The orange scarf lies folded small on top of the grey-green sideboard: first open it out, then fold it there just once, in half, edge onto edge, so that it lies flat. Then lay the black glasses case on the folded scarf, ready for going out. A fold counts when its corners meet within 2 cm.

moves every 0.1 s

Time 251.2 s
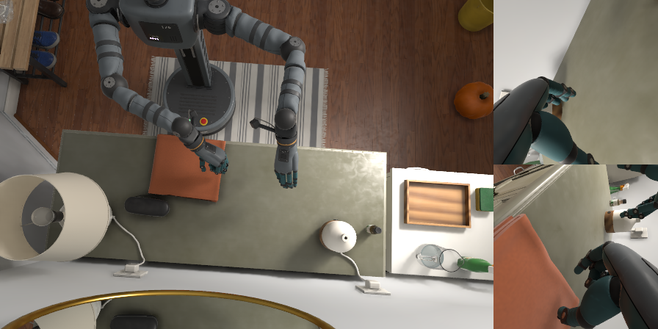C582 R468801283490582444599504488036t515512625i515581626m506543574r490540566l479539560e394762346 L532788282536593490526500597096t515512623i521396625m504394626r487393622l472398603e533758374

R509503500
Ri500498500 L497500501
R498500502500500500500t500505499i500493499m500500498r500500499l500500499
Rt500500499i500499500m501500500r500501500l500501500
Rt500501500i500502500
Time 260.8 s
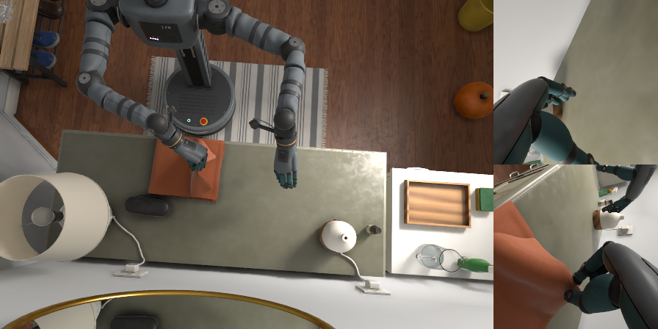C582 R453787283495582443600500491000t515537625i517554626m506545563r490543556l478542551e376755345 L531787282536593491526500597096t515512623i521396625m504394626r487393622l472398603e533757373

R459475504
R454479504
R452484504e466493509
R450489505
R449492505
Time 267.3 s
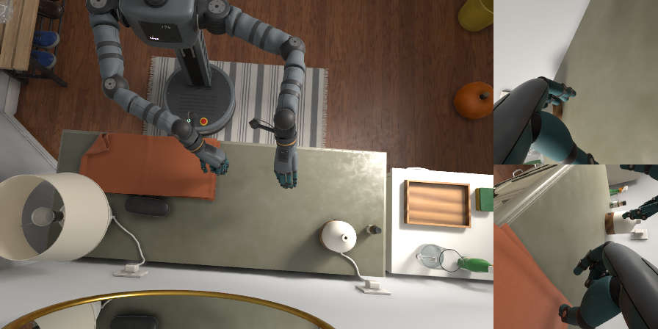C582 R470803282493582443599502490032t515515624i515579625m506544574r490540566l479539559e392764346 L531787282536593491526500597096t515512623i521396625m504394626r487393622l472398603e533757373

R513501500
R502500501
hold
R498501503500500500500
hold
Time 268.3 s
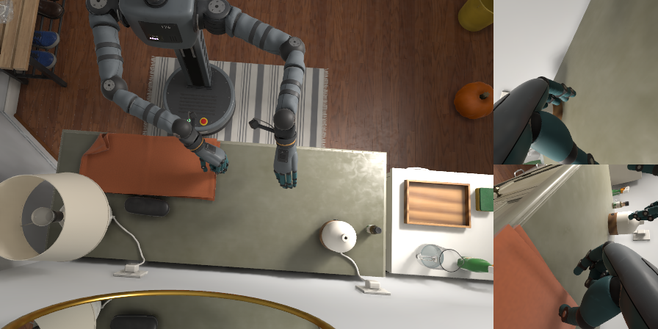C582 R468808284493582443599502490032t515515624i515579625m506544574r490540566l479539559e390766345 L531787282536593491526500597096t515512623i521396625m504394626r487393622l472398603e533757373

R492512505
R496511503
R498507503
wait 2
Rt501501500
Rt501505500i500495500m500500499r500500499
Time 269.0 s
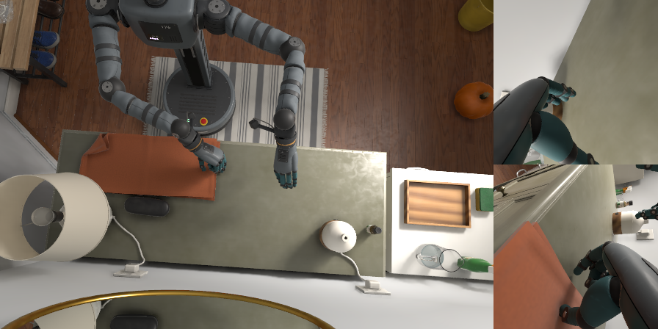C582 R466811284493582443599502490032t514515624i515579625m506544574r490540566l479539559e388769345 L531787282536593491526500597096t515512623i521396625m504394626r487393622l472398603e533757373

Rt501503500i500498500m500500501r499500500
R497500502t501503500i500497500m500499500r499500500
R496500502t501510499i501492499m500500498r500500498l500500499
R496501502t500504500i500496500m499500500r501500500l500500501
R496501502t500503500i500496500m500501500l501500500
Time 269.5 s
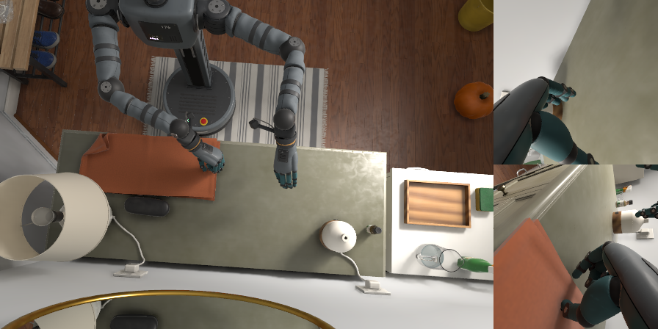C582 R465811284493582443599502490020t515522624i516571625m506544573r490540565l478539559e387769345 L531787282536593491526500597096t515512623i521396625m504394626r487393622l472398603e533757373

R496500502t500499501i499500501m500500502l501500501
R496500502t501500501i500499500
R496501502t501507499i501492498m500500499r500500499l500500499
R495501502t500503500i499495500m500500501r499500500l500499500
R495501502t500504500i499497500
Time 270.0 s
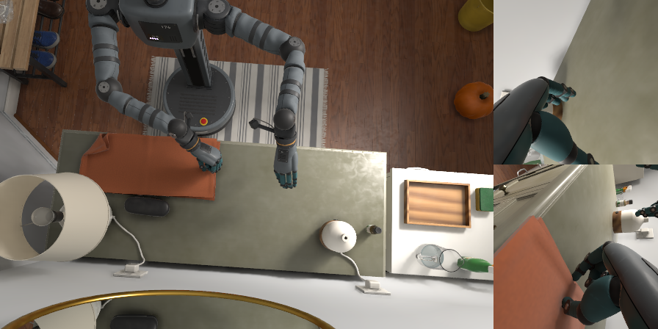C582 R464811284493582443599502490014t515526624i516566625m506544574r490540565l479539559e385769345 L531787282536593491526500597096t515512623i521396625m504394626r487393622l472398603e533757373

R496500502i499499501m500500501r500500501l500500501
R496500502t500503500i500496500
R496500502t500503500i500495500
R495501502t500503500i500495500
R495501502t501503500i501495500
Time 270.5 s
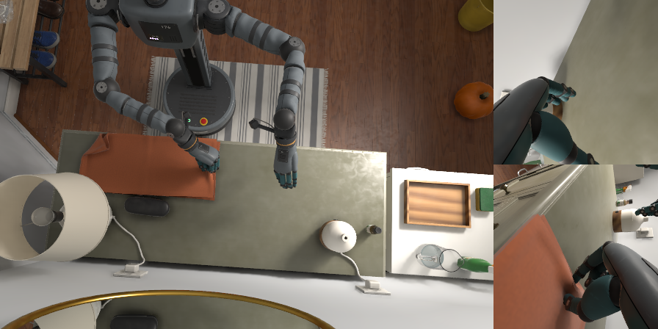C582 R462811285493582443599502490007t515531624i515562626m506543575r490540566l479539560e383769345 L531787282536593491526500597096t515512623i521396625m504394626r487393622l472398603e533757373

R496501502t501503501i501495500
R496500502i501494500
R496500502t500503500i500494500
R496501502t500505500i500494500
Rt500505500i501493499
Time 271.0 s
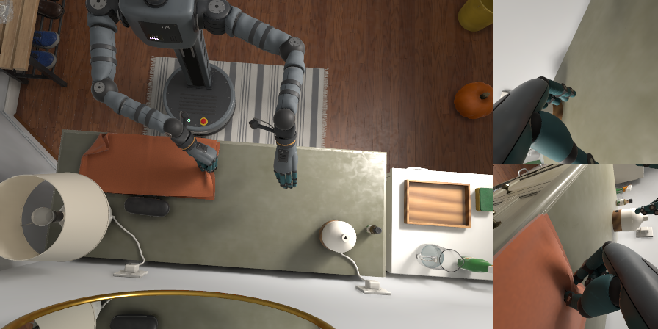C582 R461811285493582443599502490000t515535625i516556627m506543575r490540566l479539560e382769345 L531787282536593491526500597096t515512623i521396625m504394626r487393622l472398603e533757373

R498499502t500506500i501492498
R498491501500500499500t501507499i501495499
R496482501500499498500t501508498i501491498
R493473502t502516494i503484494m500500497r500500498l500500498
R490468503t503523491i505477490r500500497l501500497e494481499
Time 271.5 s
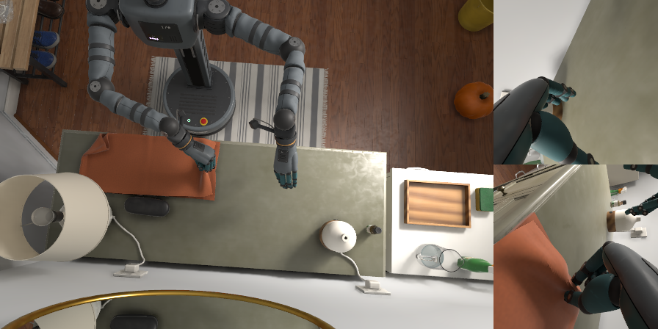C582 R459803285494582443600500491000t515536625i516553626m506544574r490540566l479539559e379766345 L531787282536593491526500597096t515512623i521396625m504394626r487393622l472398603e533757373

R489469503t503524491i505476490m500500497r500500497e494480500
R490474503i504477490m500500497r500500497l501501497e494483501
R493485502m500500497r500500497e497491501
Rm500500497r500500497l500500498
Rm500500497r500500497l500500498
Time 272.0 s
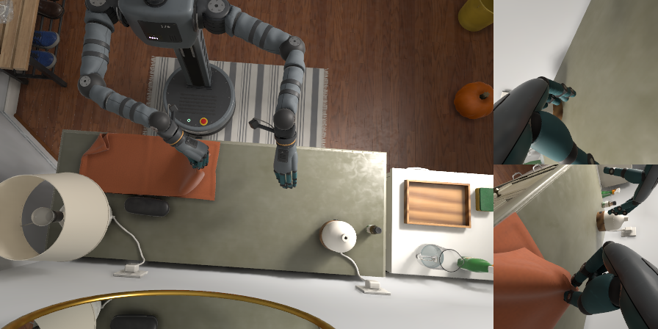C582 R455792285495582443600500491000t515535625i517551626m506544569r490540561l479540555e376759345 L531787282536593490526500597096t515512623i521396625m504394626r487393622l472398603e533757373

Rm500500497l500500498
R499500502m500500497r500501497l500501498
Rm500500497l500501498
hold
Rm500501498r499501499l500501499
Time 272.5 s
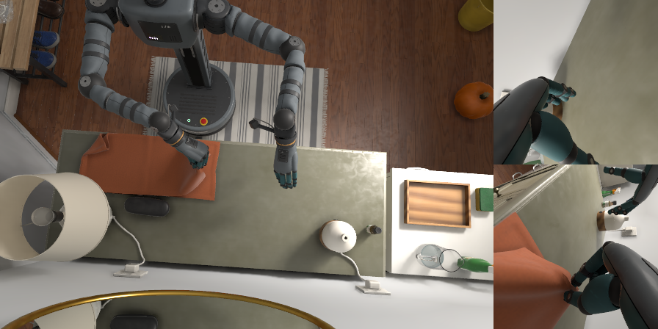C582 R455792285495582443600500491000t515535625i517551626m506544564r491541557l479541552e376759345 L531787282536593491526500597096t515512623i521396625m504394626r487393622l472398603e533757373

Rl500501499
Rr500501499
Rr500501499
Rr500502499
hold
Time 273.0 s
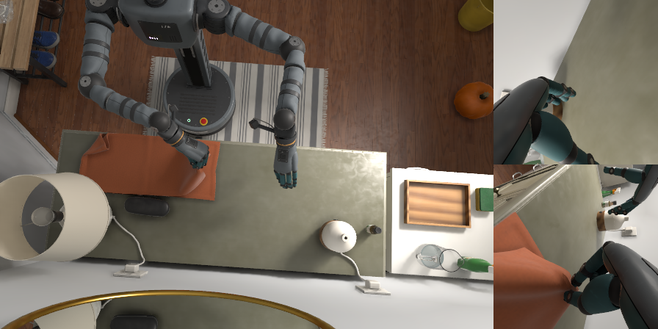C582 R455792285495582443600500491000t515535625i517551626m506545563r490542556l478542551e376759345 L531787282536593491526500597096t515512623i521396625m504394626r487393622l472398603e533757373

hold
hold
hold
hold
hold
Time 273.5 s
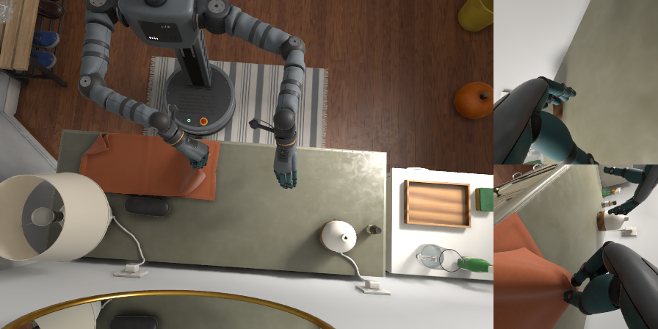C582 R455792285495582443600500491000t515535625i517551626m506545563r490543556l478542551e376759345 L531787282536593491526500597096t515512623i521396625m504394626r487393622l472398603e533757373

hold
hold
hold
hold
hold
hold
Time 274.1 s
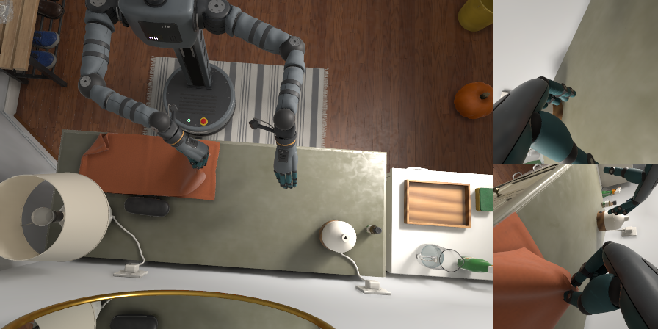C582 R455792285495582443600500491000t515535625i517551626m506545563r490543556l478542551e376759345 L531787282536593491526500597096t515512623i521396625m504394626r487393622l472398603e533757373

hold
hold
hold
hold
hold
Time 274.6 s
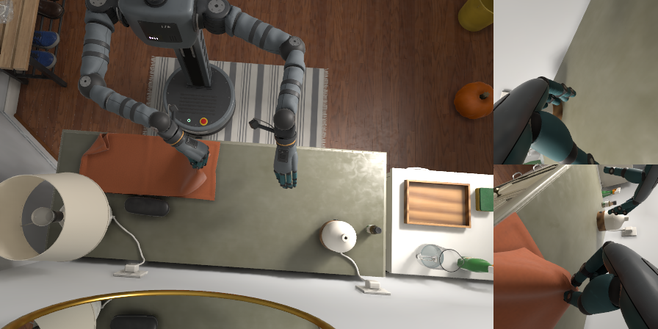C582 R455792285495582443600500491000t515535625i517551626m506545563r490543556l478542551e376759345 L531787282536593491526500597096t515512623i521396625m504394626r487393622l472398603e533757373

hold
hold
hold
hold
hold
hold
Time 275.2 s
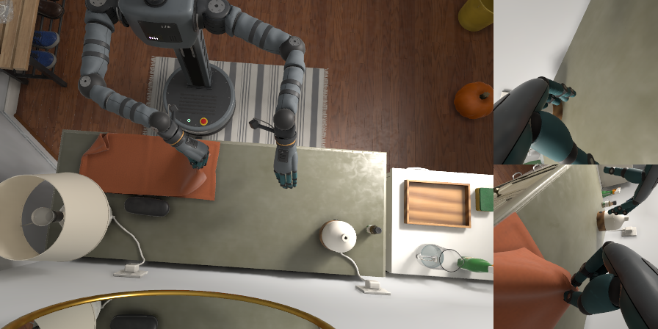C582 R455792285495582443600500491000t515535625i517551626m506545563r490543556l478542551e376759345 L531787282536593491526500597096t515512623i521396625m504394626r487393622l472398603e533757373

hold
hold
hold
hold
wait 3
R497499502
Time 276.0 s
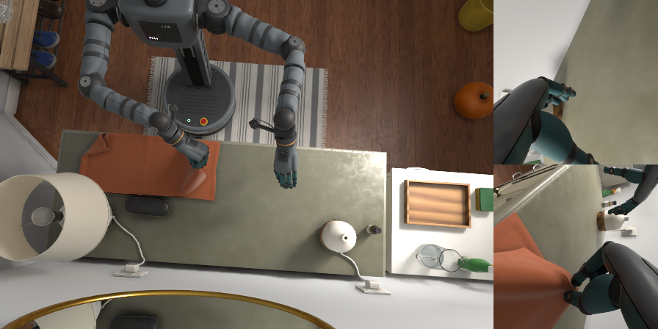C582 R455792285495582443600500491000t515535625i517551626m506545563r490543556l478542551e376759345 L531787282536593491526500597096t515512623i521396625m504394626r487393622l472398603e533757373

R485492503
R472483503
R462476503
R457474504
R453477504
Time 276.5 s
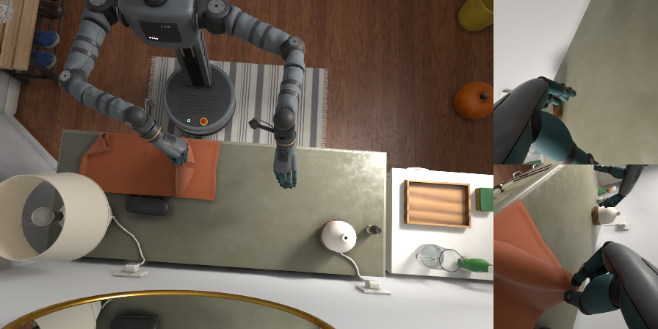C582 R440782286495582443600500491000t515535625i517551626m506545563r490543556l478542551e363756347 L531787282536593491526500597096t515512623i521396625m504394626r487393622l472398603e533757373

R451481504500499500500
R449488503e467498514
R447496503e466501517
R446500503e467504519
R446500504
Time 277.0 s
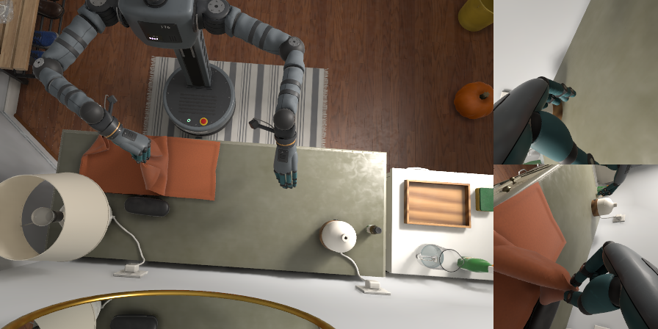C582 R409776288495582443600500492000t515535625i517551626m506545563r490543556l478542551e343756357 L531787282536593491526500597096t515512623i521396625m504394626r487393622l472398603e533757373

R447502504
R447504504500501500500
R447506503
R447508504500502500500
R447511504499502501500
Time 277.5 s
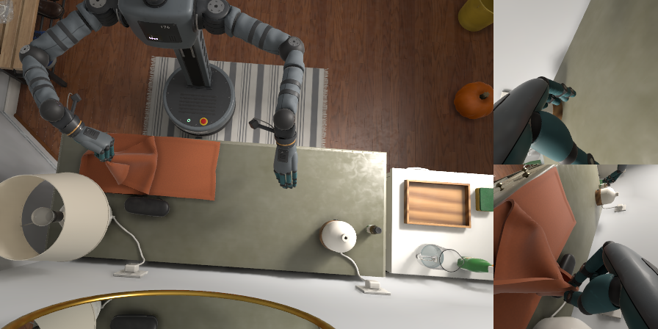C582 R380779290494581442599500490000t515535625i517551626m506545563r490543556l478542551e329761369 L531787282536593491526500597096t515512623i521396625m504394626r487393622l472398603e533757373

R448513504499502501500e483504522
R449514504499503500500
R449513504499503500500 L496501501
R448513504499502501500 L483503501500499501500
R448514504498502501500 L468505500500499502500
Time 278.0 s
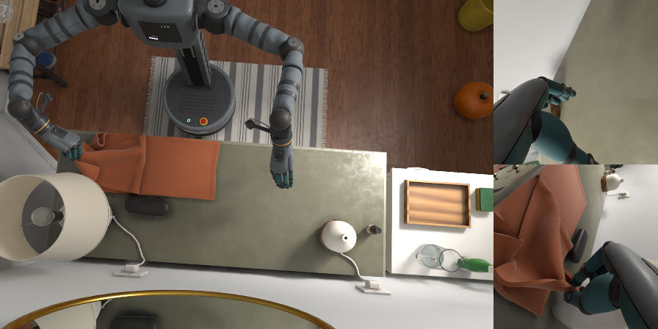C582 R351786292491580440599500486000t515535625i517551626m506545563r490543556l478542551e320765382 L526788282535593491525500597096t515512623i521396625m504394626r487393622l472398603e533757373

R450514504498503500500 L456507500500498502500
R452514504499503500500 L450508501500497502500
R458515504499503501500 L448509500499497503500
R465515504498503501500 L448509500500498503500
R469515504498504501500 L448510501500498502500e482497476
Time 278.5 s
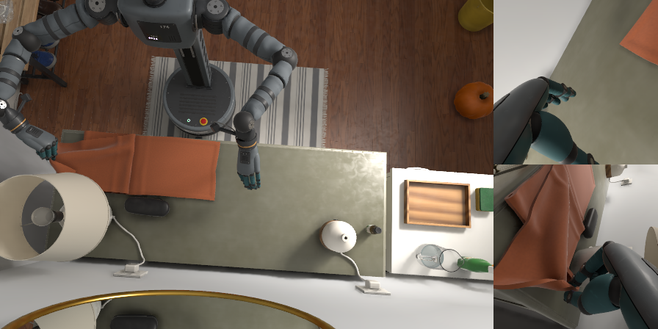C582 R328794293488578438598500480000t515535625i517551626m506545563r490543556l478542551e318767388 L498792282532595492520501598096t515512623i521396625m504394626r487393622l472398603e528758365

R469516504498505501500e498500504 L448511501500498502500e481495477
R470517504498505501500 L449513501
R470517504498505501500 L450516502
R471518503498505501500 L452518502
R472517503498505501500 L455517503
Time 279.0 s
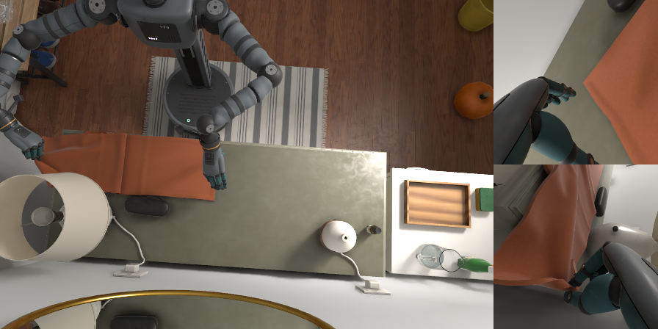C582 R310803295481575437596500471000t515535625i517551626m506545563r490543556l478542551e317769391 L470800282531595493519501598096t515512623i521396625m504394626r487393622l472398603e516759352

R477514503498504500500 L463514503
R483511503499503500500 L473510502
R492506503 L486506502
hold
R502500502
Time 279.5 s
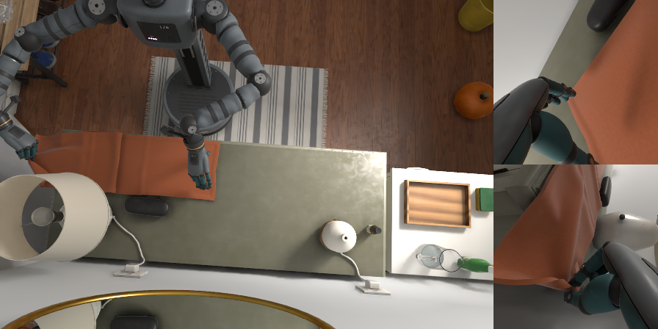C582 R304807296479575437595500468000t515535625i517551626m506545563r490543556l478542551e317771390 L460804283531595493519501598096t515512623i521396625m504394626r487393622l472398603e508760347

hold
hold
hold
R502500501 L502501500
R504500500 L503501500
hold
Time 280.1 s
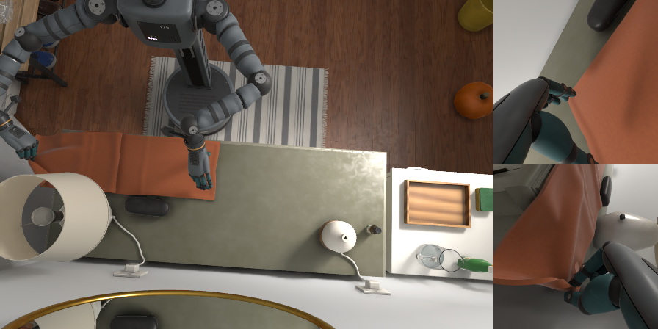C582 R304807295479575437595500468000t515535625i517551626m506545563r490543556l478542551e317771390 L460804283530595493519501598096t515512623i521396625m504394626r487393622l472398603e508761347

hold
hold
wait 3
L502510501
L503519501
L503520501
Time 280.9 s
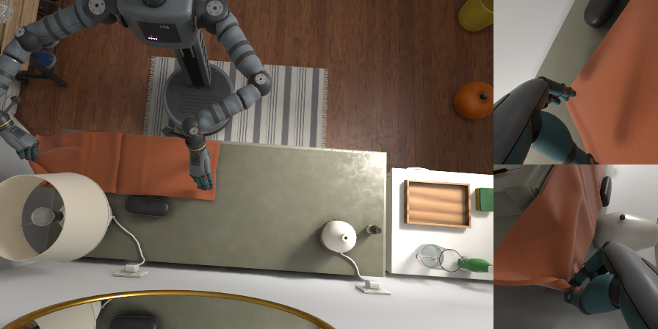C582 R304807295479575437595500468000t515535625i517551626m506545563r490543556l478542551e317771390 L461808283531595493519501598096t515512623i521396625m504394626r487393622l472398603e508762347

L503516501e500503500
L510509501e505499503
L519503500499500499500
L530503499499499497500
L537503498499499496500
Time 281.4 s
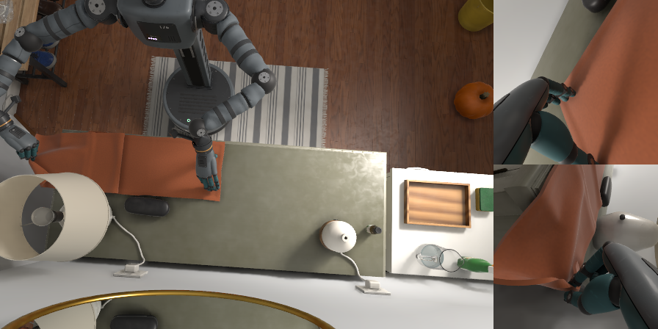C582 R304807295479575437595500468000t515535625i517551626m506545563r490543556l478542551e317771390 L468811282532594492519502598096t516513623i521395625m504394626r487393622l472398603e512763350

R502501502 L540503499500500496500t499499500i500498499
R502503502 L541503499500500496500
R501503501 L541503499499500496500
R501503501 L541503498499500496500t499499500
R501503501 L541503498499500496500e513495513
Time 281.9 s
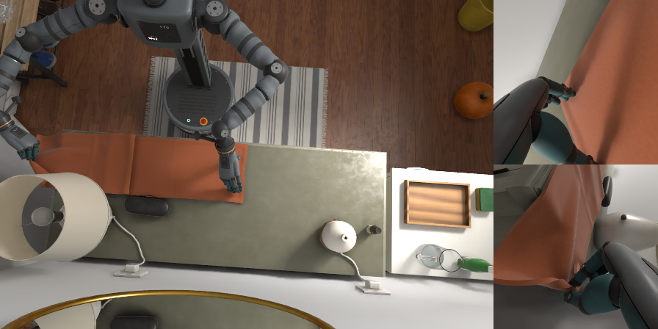C582 R304808295479575437595500468000t515535625i517551626m506545563r490543556l478542551e318771390 L489811280539592490519503598096t515512623i521396625m504394626r487393622l472398603e522764358

R501503502 L541503499499499496500i500497499e511496513
R502503502 L541502499500499495500
R502503501 L541502499500500495500t501499501i500497499
R501503501 L541502498499500496500t501499500
R501503501 L540502498499500496500
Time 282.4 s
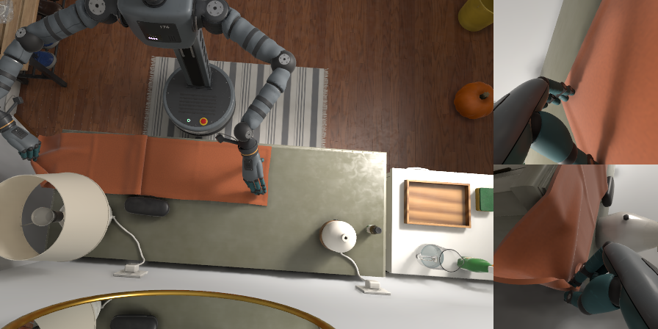C582 R304809295479575437595500468000t515535625i517551626m506545563r490543556l478542551e318772390 L510811278546588489519503598096t515512623i521393624m504394626r487393622l472397603e528763365

R501503502 L539502499499500496500
R501503502 L538502499499500497500t500499500
R499502502t502519493i502486494m500500502r500499502l500499501 L533502499499500497500t501497500i499501500
R498501502t501511497i500495498m500499507r500499504l501499502 L525502499499499497500t501496501i500502501
R498500502t500499499i498509500m500499507r500497507l501498507 L514502500i500502501
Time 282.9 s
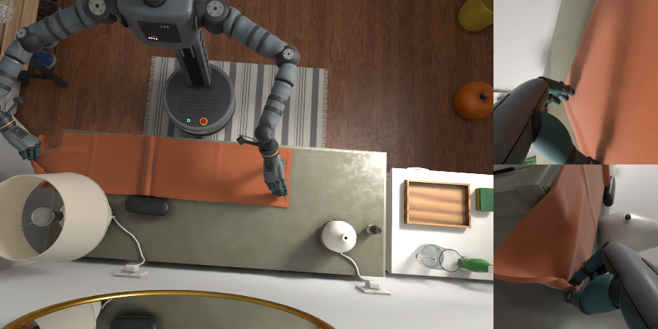C582 R303811296479575437595500468000t515536625i518552626m506544566r490542558l478541552e318772390 L529812276551585488519503598096t515509623i521393624m504394626r487393622l472397603e530764369

R498500502t500503499i498503500m500500506r500498508l500498505
R498500502t501497499i499508499m500500506l500499503 Li500502501
R498500502t501499499i499504499m500499503r500500502l500500502 Lt501499500
R499499502t501493499i499509498m500500502r500500501 Li500502501
R499498503t500497500i499503500
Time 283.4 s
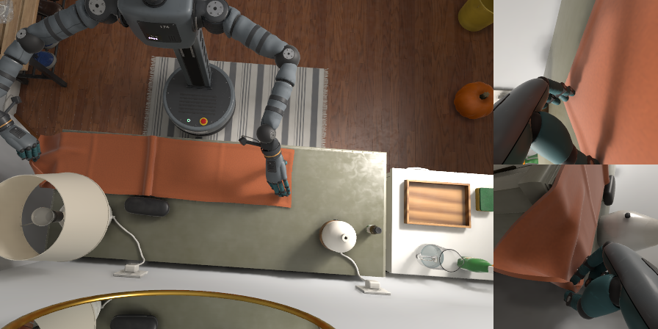C582 R302810296479575437595500468004t515534624i515561625m506543574r490540565l478539558e318772389 L530811276552585488518503598096t515509623i521394624m504394626r487393622l472397603e531764369

R498495503t500492501i500506501l500500501
R498492502i500504501
R498488502t500490500i500509500
R498485503t500487500i500512500
R498482503
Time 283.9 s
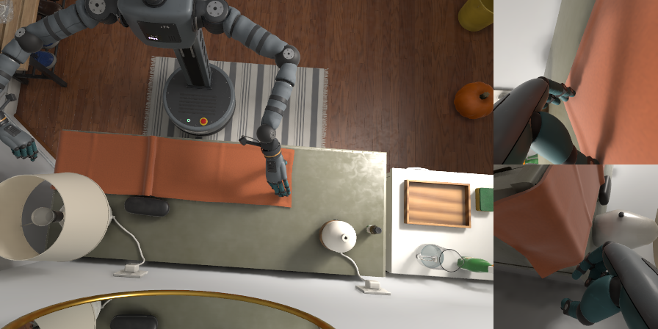C582 R300805297479575437595500468022t515521624i515573625m506544574r490540566l478539559e318770389 L530811276552585488518503598096t515509623i521395625m504394626r487393622l472397603e531764369

R499481502
R500482501t500498500 Lt502499501i501500500
R501485501
R501491502
Li501499500
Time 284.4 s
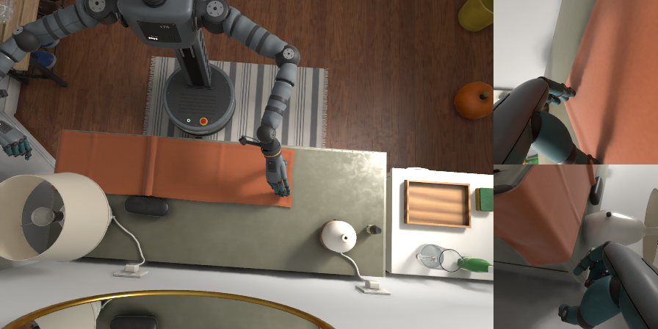C582 R299796297479575437595500468031t515515625i515578625m506544574r490540566l478539559e318767388 L530811276552585488518503598096t516509623i521396625m504394626r487393622l472397603e531764369

Lt501499500
hold
Li500499500
hold
hold
